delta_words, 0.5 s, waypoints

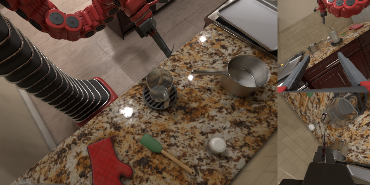R 55 457 371, 54 73 -41, 7 45 89, 10. L -172 555 956, 49 7 -87, -81 41 -42, 80. Camera 1680, -10 90 43, 99 11 0

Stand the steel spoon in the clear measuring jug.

R left 10 down 96 near 8 tipaway 7 cw 9 tipright 5 close 10 L right 0 tipaway 0
